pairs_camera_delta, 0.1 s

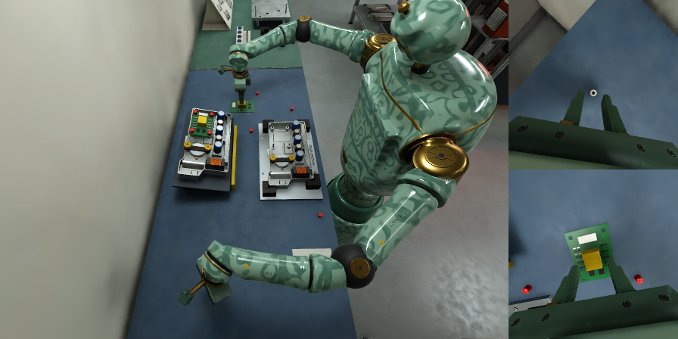R -59 -345 1137, 2 55 84, -1 -84 55, 47. L -129 340 676, -26 66 71, -50 -72 48, 29. Base. Camera 819, -1 -55 -84

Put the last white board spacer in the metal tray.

R: position x=+0 y=+0 z=+0 | L: position x=+0 y=+7 z=+13 rotation rx=-0.1 ry=-0.5 rz=+0.2 | base forward=+0 left=+0 turn_left=+0.0
